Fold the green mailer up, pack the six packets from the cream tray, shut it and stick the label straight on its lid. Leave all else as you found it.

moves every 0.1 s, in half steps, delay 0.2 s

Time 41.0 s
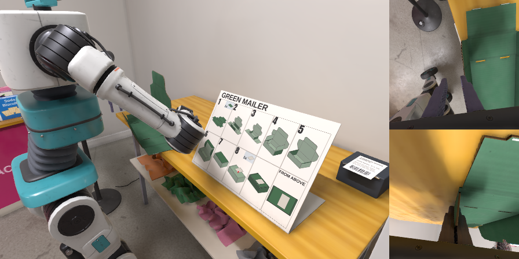C525 R463618501465559573410500457003e492563378 L390598525504600492591500542032e310524524

L470564524
L492578516500500500514
L505566511
L515544514501500502540
L543522528501500502540
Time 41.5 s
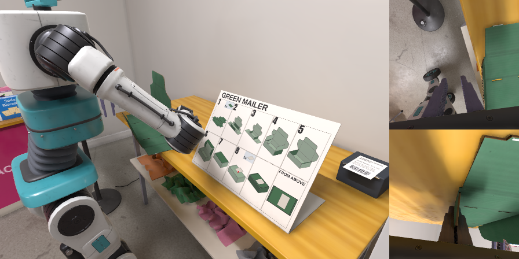C525 R463618501465559573410500457003e492563378 L380612533506599488591499542032e308522522

L571506537500500500535e560570518
L578500525
L570504501
L567504469
L566504447502498499491
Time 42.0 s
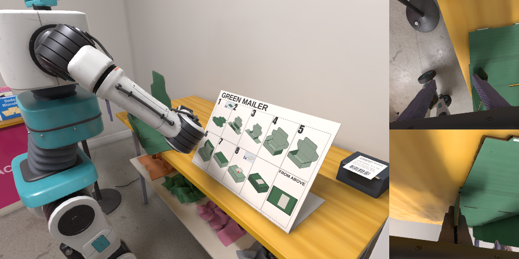C525 R464618501466559573410500457003e492563378 L395616539506599487591500542085e322539526

L552502435
L532500432500500500460
L525500450500502500460
L521502468500502500460
L512500479497500500462
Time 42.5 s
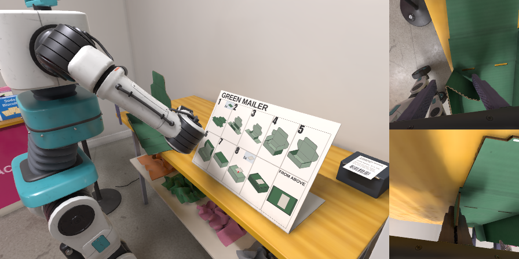C525 R463618501465559573410500457003e492563378 L409617524506599489590499543062e331547526

R500502500 L505498486
L498500494500500500500
hold
hold
L499468506498500501515
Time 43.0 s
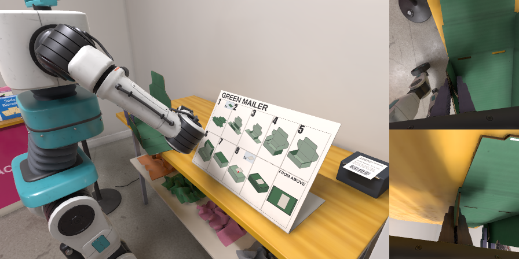C525 R463618501465559572410500456003e492563378 L411617520506599489590499543014e332548526

L497438512
L496420522500498500500
L502420530498490497500
L514446544491468491495
L527476554486444488490
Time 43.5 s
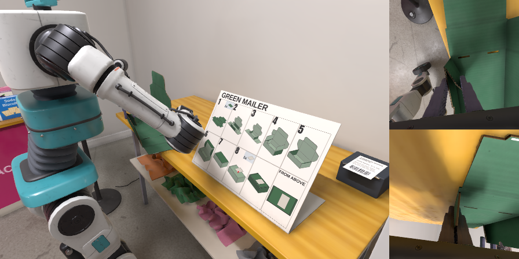C525 R463618501465559573410500457003e492563379 L411603524507599488590499544029e331542528

L536490560481432484500
L539494563482428481484
L537496565483426483500
L536496563483426483496
L537496562484426482500
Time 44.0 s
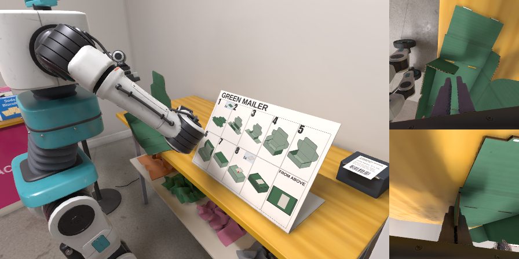C525 R463618501465559573410500457003e492563378 L419597540529594484551499586013e328541527

L536496560484426482492
L536496560484426482500
L536500560483430483500
L537522555488446487500
L539542543493466490500
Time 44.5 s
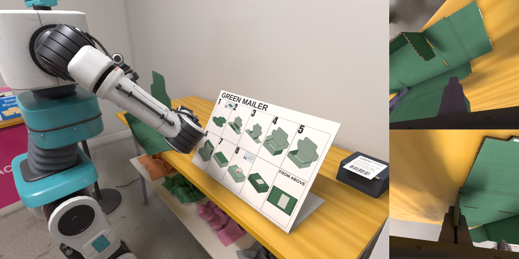C525 R463618501465559573410500457003e492563378 L429596557551586498483512598000e327545526

L542556527496484495500
L541560512
L535554504
L526544501
L495528489
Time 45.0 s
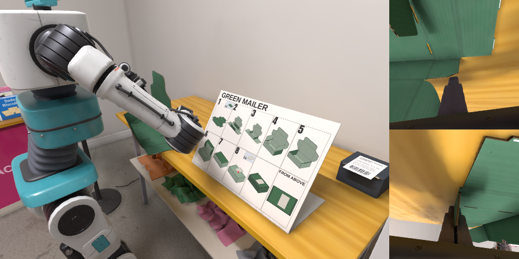C525 R463618501465559573410500457003e492563378 L440609565556583505463520591000e338554524

L464516477
L440512462
L434512446
L450504430
L475496417
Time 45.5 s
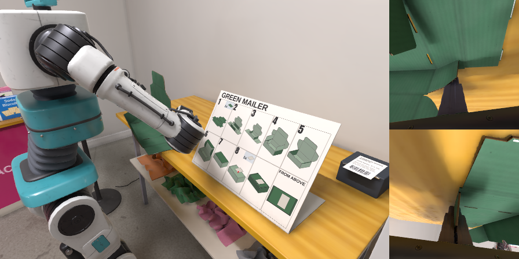C525 R463618501465559573410500456003e492563378 L433614559556583506462519591000e326552521

L512494417
L539494425
L551494444
L548496468
L531498485
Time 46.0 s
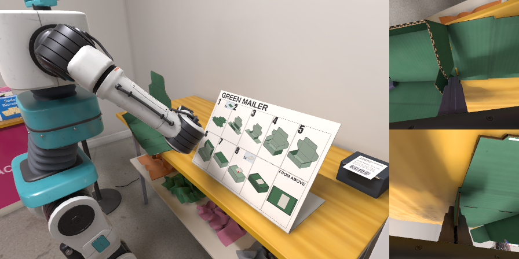C525 R463618501464559572410499456003e492563378 L434614539556583506462519591000e324555518

hold
hold
L498496501
L487476502
L471452504
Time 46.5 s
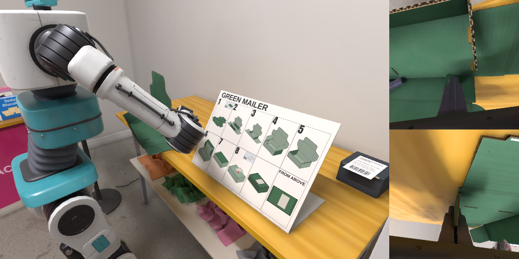C525 R463618501465559573410500457003e492563378 L439613536556583506463519591000e328557518

L457436512
L451432521501506502517
L460450517507528510500
L473474510513548518538
L484492505516562523500
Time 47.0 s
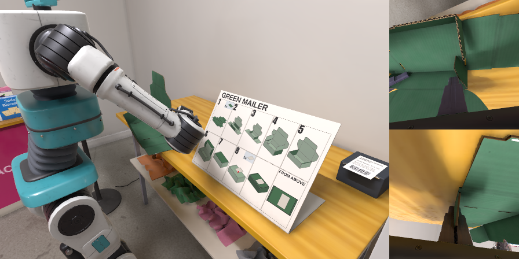C525 R463618501465559573410500457003e492563378 L429599539555584505466517593000e319544522

L487498499519570523540
L489500498520572525500
L488502497520572525521
L489502498520572525500
L487500499520572525521
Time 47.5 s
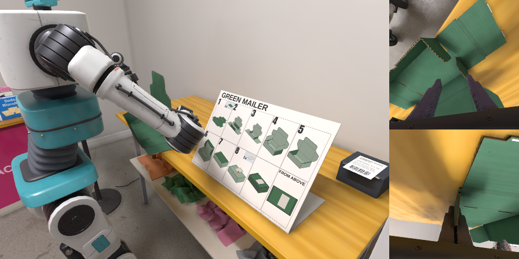C525 R463618501465559573410500457003e492563378 L425596539534594492526499596069e331544528

L487500499520572525500
L489500498520570525512
L490500497518558522500
L492500499513544515500
L496500501507526507500
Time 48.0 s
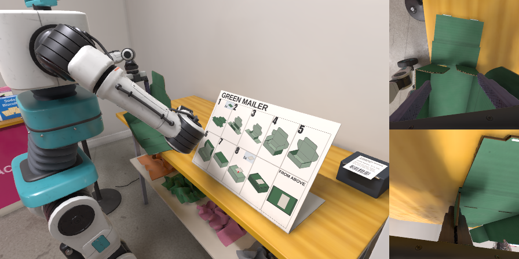C525 R463618501465559573410500457003e492563379 L422596539506600497582497557111e345543531

L500500500502508503500
hold
hold
L498520504499498498466
L499538508499498498460
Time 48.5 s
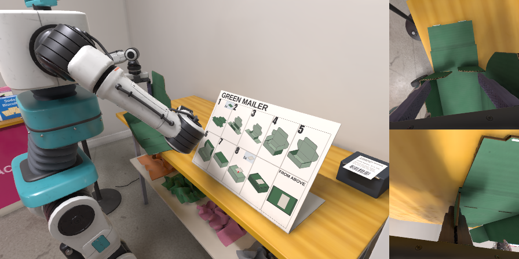C525 R463618501465559573410500457003e492563378 L421596539500600501590500544111e347542532

L502534506500500500460
L508522504500500500460
L508518504
L509520506500500497462
L507520503
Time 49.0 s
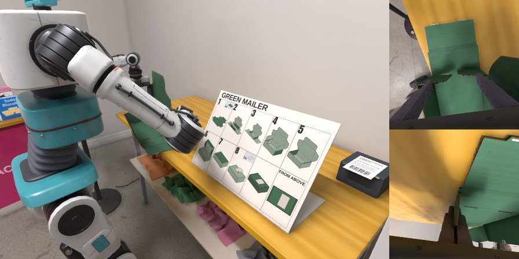C525 R463618501465559573410500457003e492563378 L422603540500600500590500544082e348545530

L503520500
hold
hold
hold
hold
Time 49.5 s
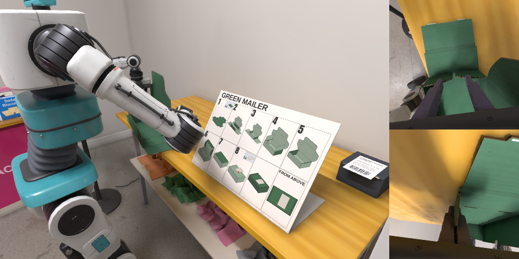C525 R463618501465559573410500457003e492563379 L422605541501600501590499544053e348545530

R501502502499500498523
hold
hold
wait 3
R506492491498500501506
R513478471 L500520500
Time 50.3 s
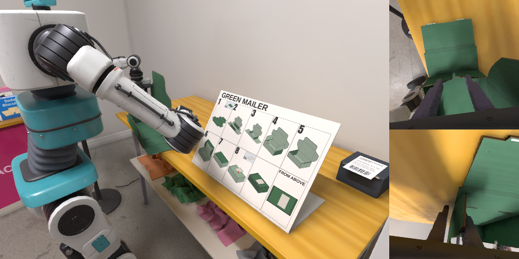C525 R463618501466560573410500457026e492563379 L423605541501600501590498544053e348545530

R512462455497506500500e513488446
R500448446489520498500e503498439
R490440445483534497493e487512448
R485438449479544498500e477524472
R492446461480556502487
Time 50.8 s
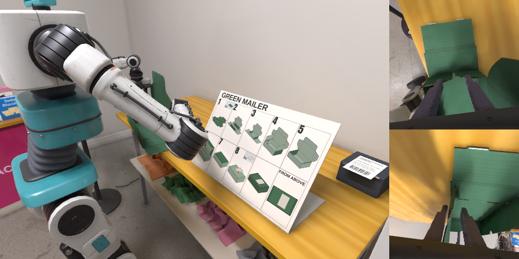C525 R464607488477565572405499470032e493562366 L423605541502600501590498544053e348545530

R506466481484564509500
R518484497491570514494
R521492505492572516500
R521494505492572516496
R521494505492572516500
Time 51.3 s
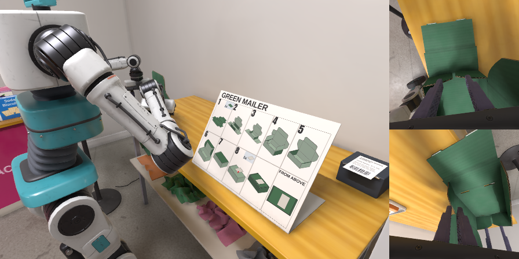C525 R466597482513574566405489531013e481574372 L423605541502600501590498544053e348545530

R521496505493572517493
R521496505493570517500
R525510507494558512500
R533536511495536506500e483500527
R536554516498516504500
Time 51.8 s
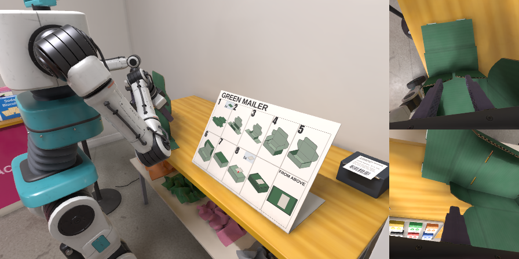C525 R472597483537582544445481582000e466580391 L423605541502600501590498544053e348545530

R532558524
R524554527500500500500
R520546525
R501534512
R473522493
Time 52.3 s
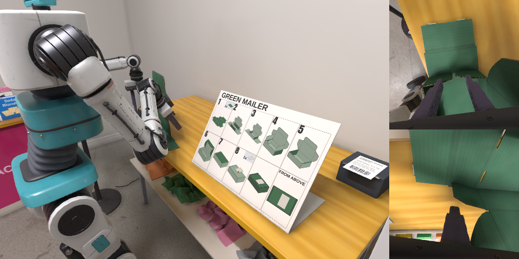C525 R480611488539583540452481586000e466580391 L423605541502600501590498544053e348545530

R445514483
R429508480
R419506494e464510509
R419502521e463504534
R432498549e461494558
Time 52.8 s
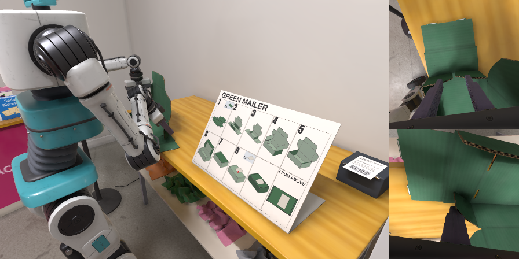C525 R465614485539582541452481586000e458583389 L423605541501600501590498544053e348545530

R454496573
R479496577
R500496569
R510496547
R508498521
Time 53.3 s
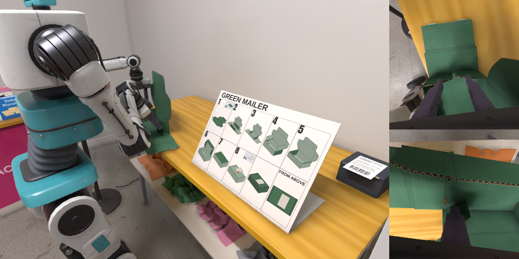C525 R455613501540583540452481586000e450579406 L423605541501600501590498544053e348545530

hold
hold
R496490495501500502500
R485468483501500504500
R477452465502496516500
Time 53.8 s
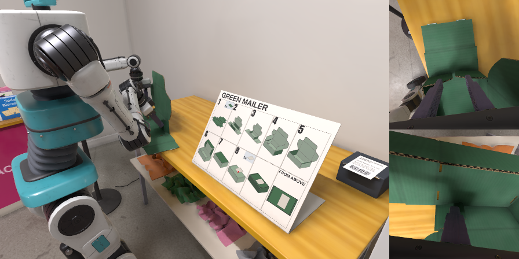C525 R455611503539583541452480586000e450578408 L423605541502600501590498544053e348545530

R470450445505492534500e512518459
R469454436508490541500
R471460442507490540500
R479472458504492529500
R492490481501496514500
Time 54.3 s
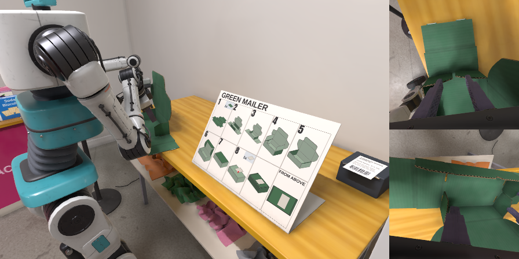C525 R447598489511587548454462580000e451583397 L423605541502600501590498544053e348545530

R498502497
hold
hold
hold
hold
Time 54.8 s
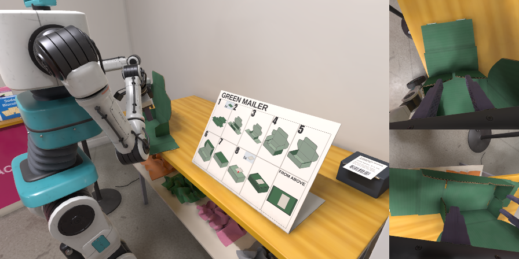C525 R446596487505587548455459579000e451584396 L423605541502600501590498544053e348545530

R502504506
hold
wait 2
R484502482500498507500
R467502457503496515500
R451502439505496521500
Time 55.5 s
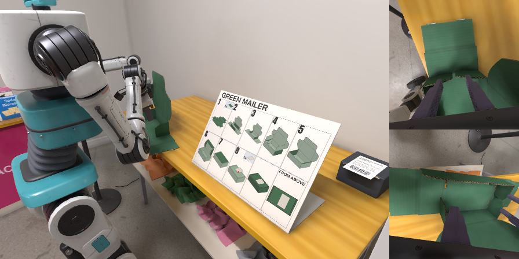C525 R444597485503587548456458579000e450584394 L423605541502600501590498544053e348545530

R442504431506494525500
R441510429506494525500e476516409
R450520435504494522500
R471550457503496515500
R492578481
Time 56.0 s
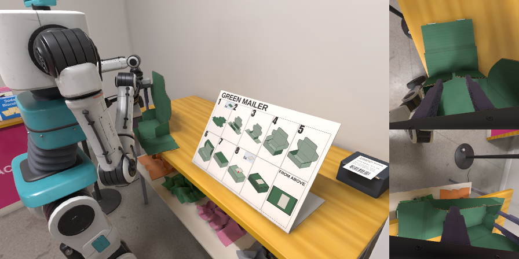C525 R430599467482583553462444574000e444589372 L423605541502600501590498544053e348545530

R514576499498500504500
R535556514498498504500
R556532533496498505500
R566512554497498507500
R553500573498498504500
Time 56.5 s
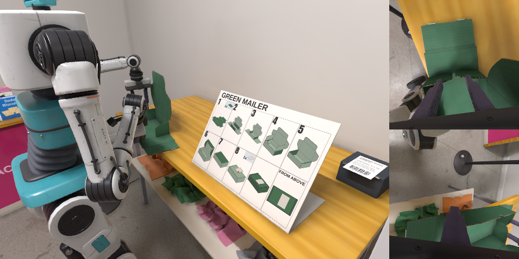C525 R435615467477582552464443574000e446588363 L423605541502600501590498544053e348545530

R529500585498500501500
R492500587
R459502577
R443502551
R446500527
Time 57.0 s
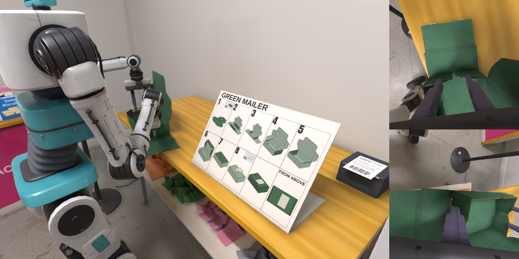C525 R437615490475582551465443574000e449587384 L423605541502600501590498544053e348545530

R467500512
hold
R498502501
R500500500
R505488496
R514470492
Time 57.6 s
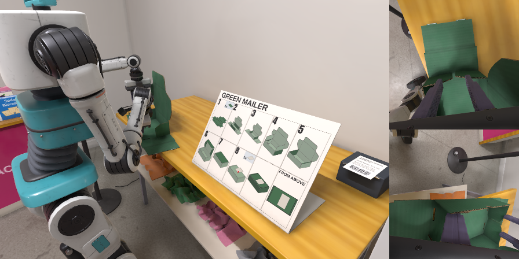C525 R431615492475582552465443574000e445587387 L423605541502600501590498544053e348545530

R528446484
R537432476499500498500
R538438460495500496500
R539452445491502491500
R540476429490502490500
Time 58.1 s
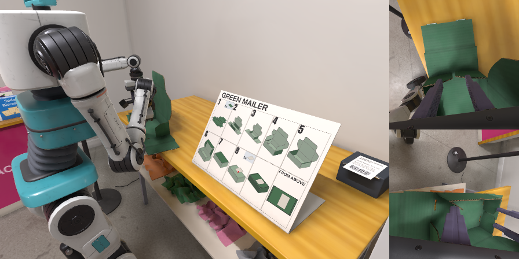C525 R437602487476582551464443574000e450586388 L423605541502600501590498544053e348545530

R543498417490502490500
R540514409493500497500
R533524409498498504500
R527534414503498508500
R521540420507498510500
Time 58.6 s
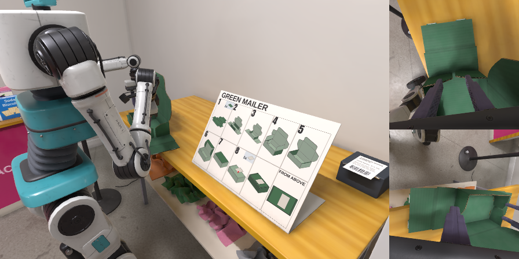C525 R447598465481586547462450578000e455587371 L423605541502600501590498544053e348545530

R514552431510498510500
R511560443510500507500
R509552459508500504500
R507538473505500504500
R503522488
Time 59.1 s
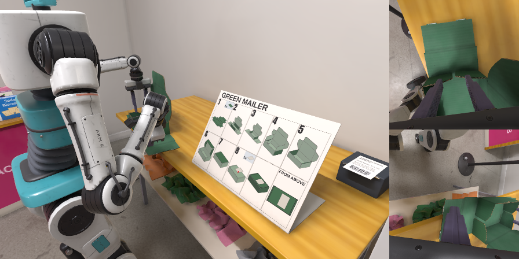C525 R452611445474580554465440572000e447582340 L423605541502600501590498544053e348545530

hold
hold
hold
hold
hold
hold
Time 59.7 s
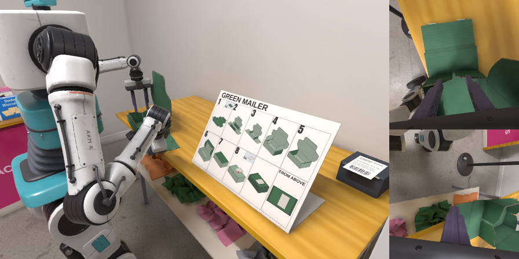C525 R452615443473579555466439571000e446581337 L423605541502600501590498544053e348545530

R500500503
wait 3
R501528504504502502500
R501554509507502503500
R496556515
R492540523
R490512527500500500500
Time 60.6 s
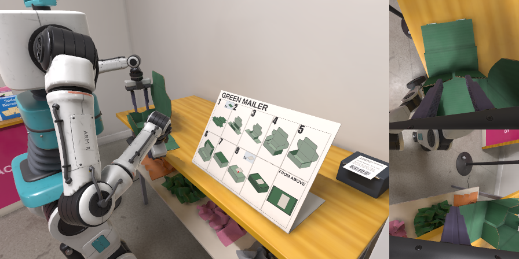C525 R452622444472577558467436570000e443581336 L423605541502600501590498544053e348545530

R490486527
R492464526
R490450530504500502500 L499520496497500502500
R493448537508500504500
R496450542511500505515
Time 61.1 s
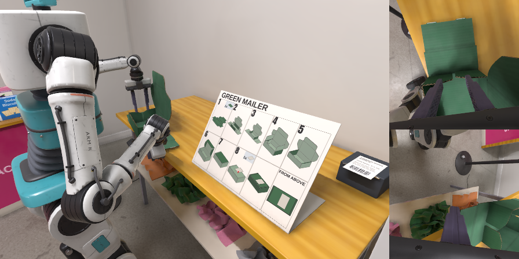C525 R450620450473577558467436570000e443583342 L423605541502600502590498544053e348545530

R501450546508500504500
R502448548504500502533
R505448551
R508452556501500502540
R515462561
